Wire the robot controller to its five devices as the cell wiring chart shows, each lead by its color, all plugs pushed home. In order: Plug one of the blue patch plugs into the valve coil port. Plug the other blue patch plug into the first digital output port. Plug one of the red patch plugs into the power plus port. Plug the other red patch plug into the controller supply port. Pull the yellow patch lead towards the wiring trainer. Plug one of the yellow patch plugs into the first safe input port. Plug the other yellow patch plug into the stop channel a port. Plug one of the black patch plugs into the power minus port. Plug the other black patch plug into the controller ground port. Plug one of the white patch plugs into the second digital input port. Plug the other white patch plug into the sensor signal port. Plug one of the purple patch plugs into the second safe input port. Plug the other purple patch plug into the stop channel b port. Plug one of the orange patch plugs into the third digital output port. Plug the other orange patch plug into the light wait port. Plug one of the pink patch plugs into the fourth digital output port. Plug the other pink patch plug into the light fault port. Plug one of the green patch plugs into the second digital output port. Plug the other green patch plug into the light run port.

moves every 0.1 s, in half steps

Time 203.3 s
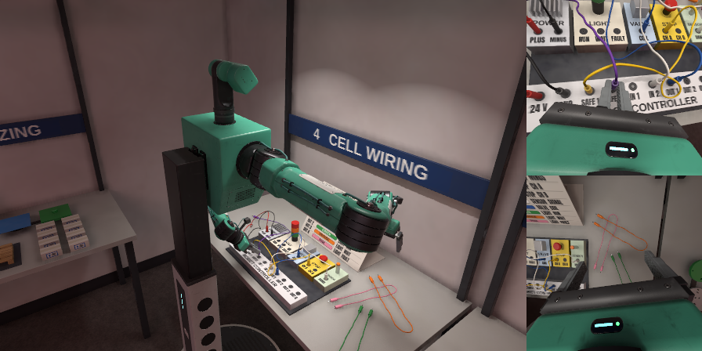C525 R606691515524594525572500431110e553612422 L491755589567570523533500405011e423699662

L497508501
L497510501
L497508501
L497506501
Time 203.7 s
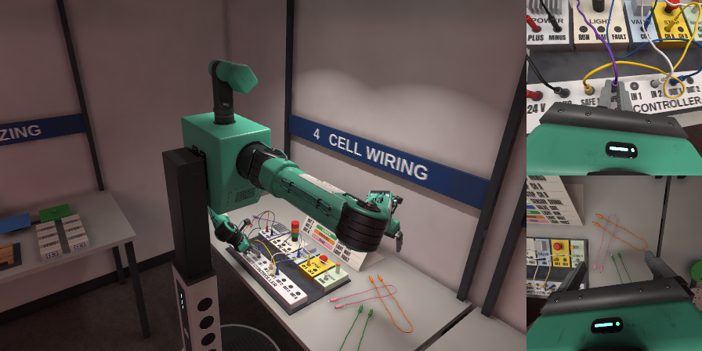C525 R606691515524594525572500431110e553612422 L491756590567570523533500406011e422699662

hold
hold
L498504499
L498508499e509500501
L498510499
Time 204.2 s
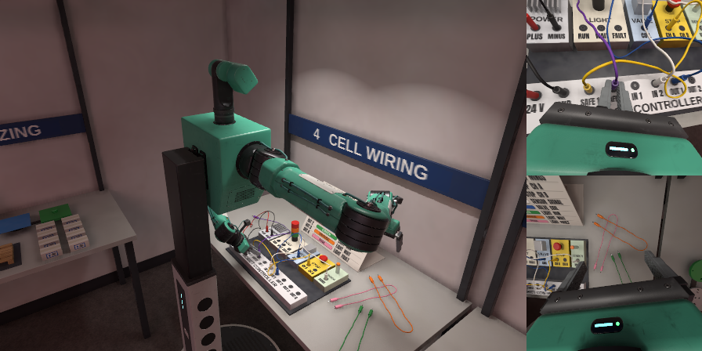C525 R606691515524594525572500431110e553612422 L491757590567570524533500406011e423699662

L498510499
L498512499
L498514499
L498518499
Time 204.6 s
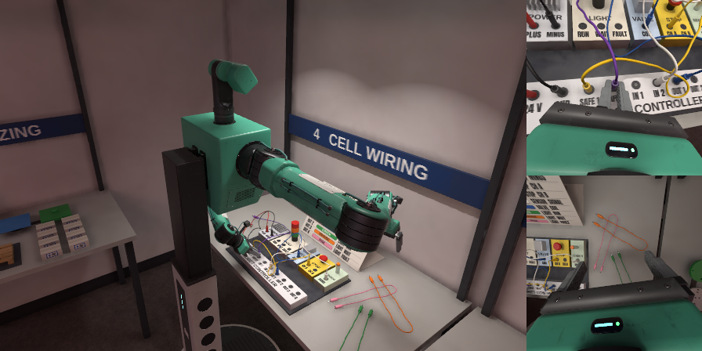C525 R606691515524594525572500431110e553612422 L491759590568570524533500406011e423699661

L498516499
hold
L497514501498502503514
L497508501498502503509
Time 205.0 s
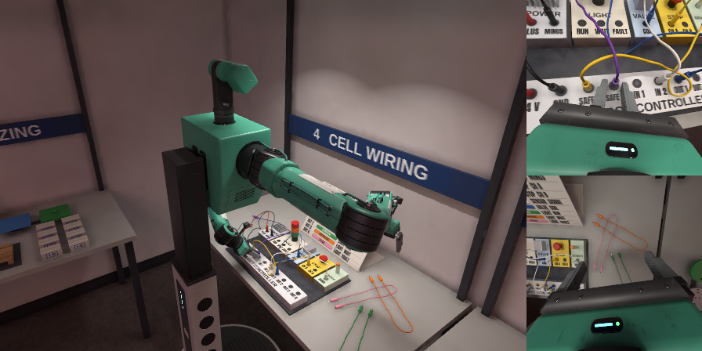C525 R606691515524594525572500431110e553612422 L491761590568570523533500405024e423699661

L502492501
L497490501499500502500
hold
hold
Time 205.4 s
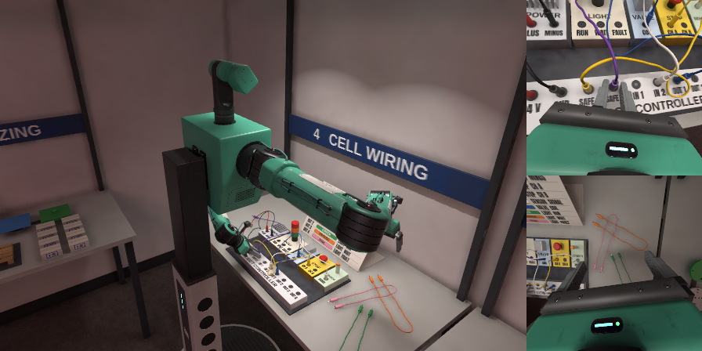C525 R606691515524594525572500431110e553612422 L491759590567570523533500405020e423699662

hold
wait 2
L486482495
L471464490500500500507e489498502
L450442485e478496504
